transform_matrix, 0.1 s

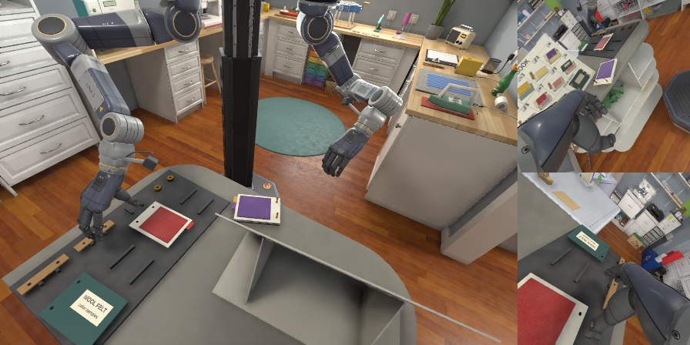R 485 -413 70, 0 1 -100, 78 -63 -1, 96, tips 15 -13 123, 21 106 124, 4 106 125, -13 107 121, -28 101 104. L 404 230 104, 0 0 -100, -37 93 0, 41, tips 15 -19 124, 21 -75 125, 4 -74 125, -12 -75 121, -28 -76 109. Base. Camera 901 -167 597, -70 20 -69, 21 97 7
right matrix: 0.628 0.778 -0.003 0.485 0.778 -0.628 0.007 -0.413 0.003 -0.007 -1.000 0.070; gripper: 0.096; thumb: 0.015 -0.013 0.123; index: 0.021 0.106 0.124; middle: 0.004 0.106 0.125; ring: -0.013 0.107 0.121; little: -0.028 0.101 0.104
left matrix: -0.929 -0.371 0.003 0.404 -0.371 0.929 0.000 0.230 -0.003 -0.002 -1.000 0.104; gripper: 0.041; thumb: 0.015 -0.019 0.124; index: 0.021 -0.075 0.125; middle: 0.004 -0.074 0.125; ring: -0.012 -0.075 0.121; little: -0.028 -0.076 0.109
base: 0.000 0.000 0.000

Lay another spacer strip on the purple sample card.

right matrix: 0.668 0.744 0.004 0.489 0.744 -0.668 -0.001 -0.464 0.002 0.004 -1.000 0.068; ring: -0.013 0.107 0.122; little: -0.028 0.104 0.102
left matrix: -0.929 -0.370 0.003 0.404 -0.370 0.929 0.000 0.230 -0.003 -0.002 -1.000 0.104; gripper: 0.040; index: 0.021 -0.074 0.125
